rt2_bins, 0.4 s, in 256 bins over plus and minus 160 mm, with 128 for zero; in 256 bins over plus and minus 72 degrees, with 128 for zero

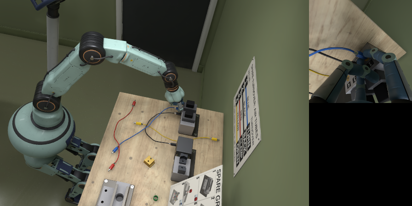R 584 98 53, 32 0 -95, 95 1 32, 21, tips 0 28 102, 15 6 145, -9 5 145. Camera 454 -812 1137, 1 65 -76, 99 10 10

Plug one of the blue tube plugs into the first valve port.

0 128 128 128 128 128 128 211 128 128 128 127 128 127 117 128 130
